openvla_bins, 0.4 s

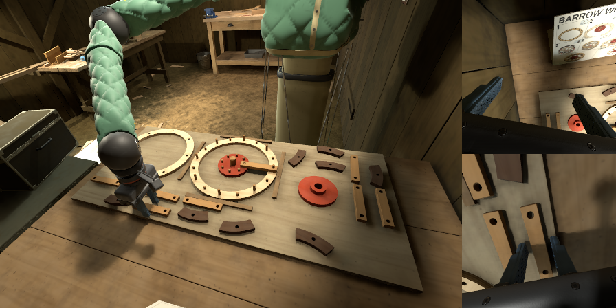R -235 152 631, 9 76 64, -29 64 -71, 36. L 280 34 78, 3 87 49, -78 -29 55, 110. Camera 531, -9 -76 -64

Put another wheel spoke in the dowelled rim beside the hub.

128 129 129 128 128 128 0 128 128 128 128 128 128 255
